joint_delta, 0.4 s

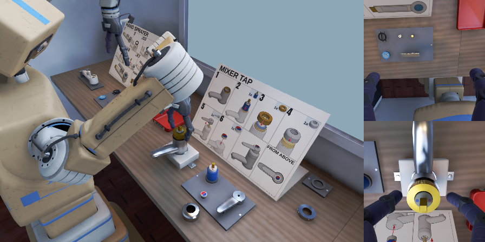R joints 135 22 -118 102 -72 34 79, 399 -212 117, 0 0 -100, 6 100 0, 64, tips 0 -40 146, 0 40 147. L joints 154 1 -126 75 -84 66 -123, 382 148 271, 0 0 -100, 0 -100 0, 126, tips 0 75 146, 0 -74 147. Torso joints 381. Base. Camera -17 -727 677, 50 61 -62, 77 -64 0

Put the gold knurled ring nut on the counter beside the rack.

R506499493501505507986501t500500500i500500500 L502498497498500503497500 T499 B500500500
